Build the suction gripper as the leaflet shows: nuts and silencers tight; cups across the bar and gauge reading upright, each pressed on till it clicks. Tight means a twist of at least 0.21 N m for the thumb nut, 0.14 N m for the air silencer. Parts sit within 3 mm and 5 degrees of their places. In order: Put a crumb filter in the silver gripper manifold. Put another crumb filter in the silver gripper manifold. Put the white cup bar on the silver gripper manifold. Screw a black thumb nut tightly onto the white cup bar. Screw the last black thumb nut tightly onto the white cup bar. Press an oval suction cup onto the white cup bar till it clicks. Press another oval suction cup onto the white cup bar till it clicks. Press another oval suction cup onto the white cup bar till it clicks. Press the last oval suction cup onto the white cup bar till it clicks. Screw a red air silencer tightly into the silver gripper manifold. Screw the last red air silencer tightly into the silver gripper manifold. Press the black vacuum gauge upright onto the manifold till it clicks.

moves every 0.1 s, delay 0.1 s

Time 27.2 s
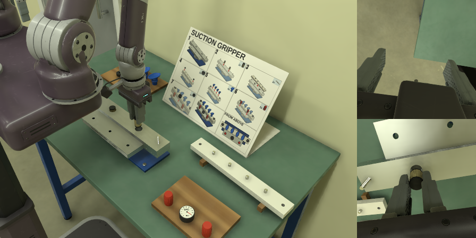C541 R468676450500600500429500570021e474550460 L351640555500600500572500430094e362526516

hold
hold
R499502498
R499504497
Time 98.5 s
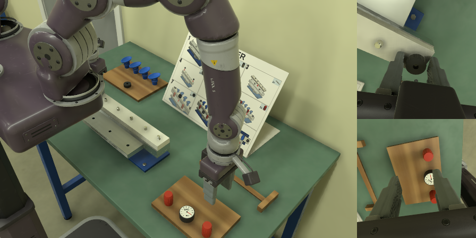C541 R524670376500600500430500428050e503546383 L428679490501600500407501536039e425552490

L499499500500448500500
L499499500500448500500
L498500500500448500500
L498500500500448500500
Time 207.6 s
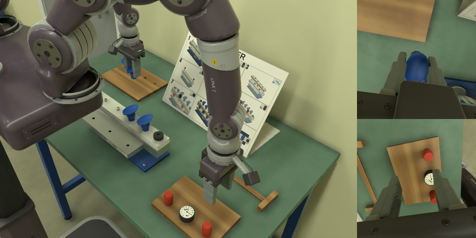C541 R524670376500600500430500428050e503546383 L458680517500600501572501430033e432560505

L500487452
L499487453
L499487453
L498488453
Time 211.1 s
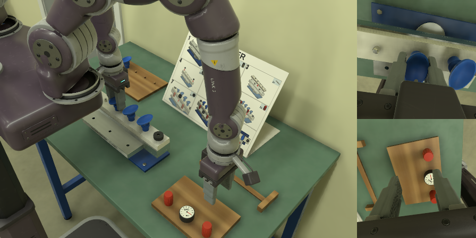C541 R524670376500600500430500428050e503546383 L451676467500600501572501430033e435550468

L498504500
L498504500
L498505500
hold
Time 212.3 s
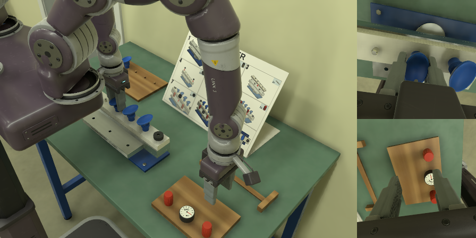C541 R524670377500600500430500428050e503546383 L451677467500600500572500430033e435551468

L498497500500500500515
L498498500500500500512
hold
hold
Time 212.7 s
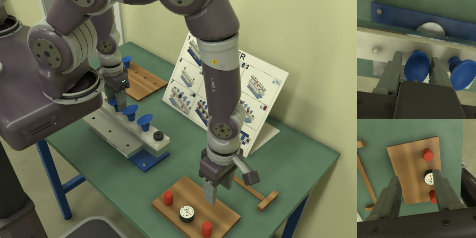C541 R524670376500600500430500428050e503546383 L450676467500600500572500431045e435551468

L501497501
L502495503
L503493506
L504492507
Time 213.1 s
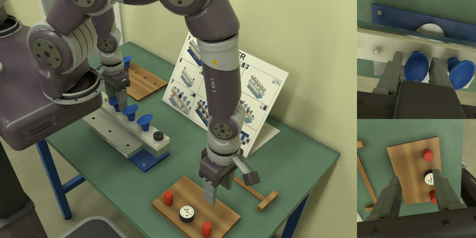C541 R524670376500600500430500428050e503546383 L451675468500600500572500430045e435550468

L503494505
hold
hold
hold
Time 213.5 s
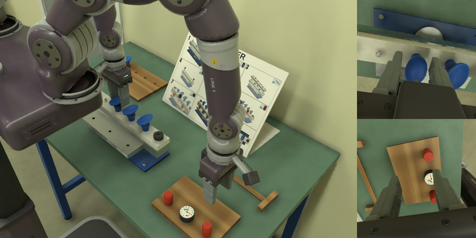C541 R524670377500600500430500428050e503546383 L453673470500600500572500430045e434548470

L505496507500500500503
L513493515
L519490524500500500496
L520489531
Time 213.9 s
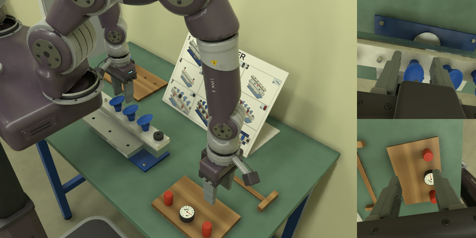C541 R524670376500600500430500428050e503546383 L457671474500600500572500430048e434548472

L514494537500499500500
L504501540
L494506541501498500500
L488507543501497499500
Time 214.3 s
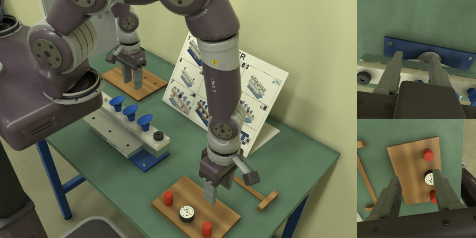C541 R524670377500600500430500428050e503546383 L462670490499600499573500431044e435548483

L485509544
L486510545501498500500
L486509546501498500500
L485507547501498500500
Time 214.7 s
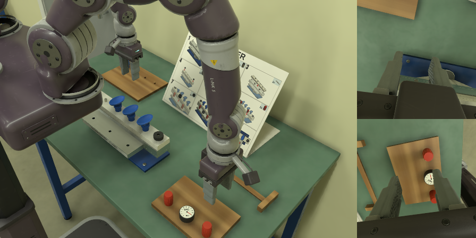C541 R524670377500600500430500428050e503546383 L456674509500600499575500434044e432552496

L483507546501498500500
L483507545501497500500
L485507545
L487507545501498500500
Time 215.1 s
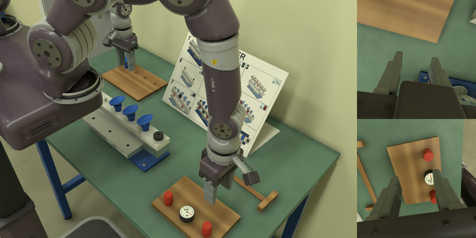C541 R524670377500600500430500428050e503546383 L450677529500600499577500437044e427556509

L487508545501498500500
L487508546501498500500
L486508546501498500500
L484509545501497500500
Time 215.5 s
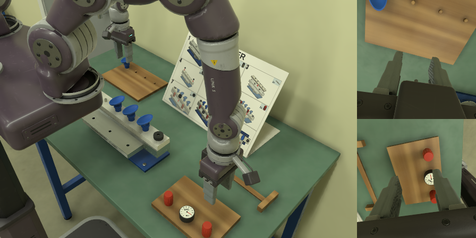C541 R524670377500600500430500428050e503546383 L446681549500600499579499439044e422563521

L485509544
L488510542501498500500
L494514535
L500516527501499500500
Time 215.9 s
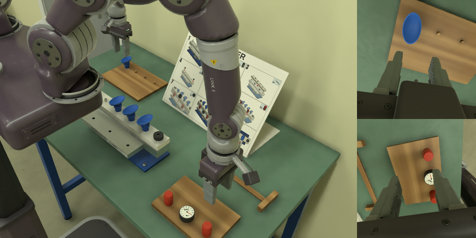C541 R524670377500600500430500428050e503546383 L441686569500600499581499441044e416576532

L504515518
L506513510
L504507504
hold
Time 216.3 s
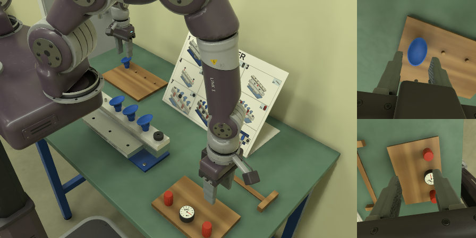C541 R524670377500600500430500428050e503546383 L443692574500600499581500442044e416585534

hold
L499500499501500500500
L499500500
hold
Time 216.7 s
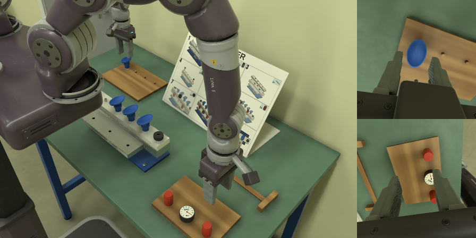C541 R524670377500600500430500428050e503546383 L443692574500600500581500442044e416585533

L499500500
L499504500
L499508500
L499512500500501500500
L499514499
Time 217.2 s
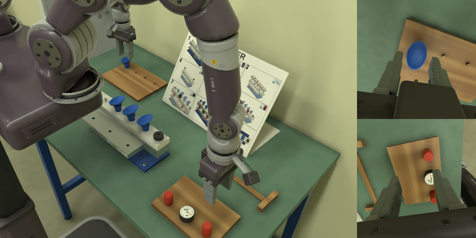C541 R524670377500600500430500428050e503546383 L443694574500600500581500442044e416587533

L499515499
L499515500
L498513500
L498509500
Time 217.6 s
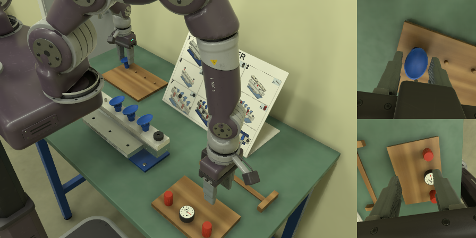C541 R524670377500600500430500428050e503546383 L443701574499600500581501441044e416594533

L499504501
hold
hold
hold
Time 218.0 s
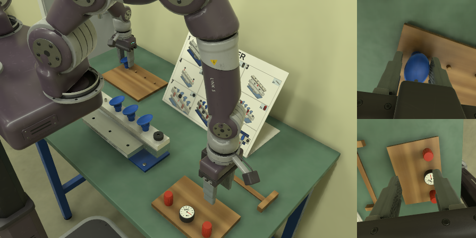C541 R524670377500600500430500428050e503546383 L443703574499600500581501441044e416597533

L499499499500500499493
hold
L499499500500500500493
hold
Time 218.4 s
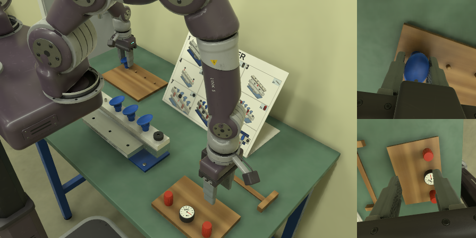C541 R524670377500600500430500428050e503546383 L443703574500600500581500441033e416596533

L499499500500500500493
hold
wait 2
L498490500
L498479498
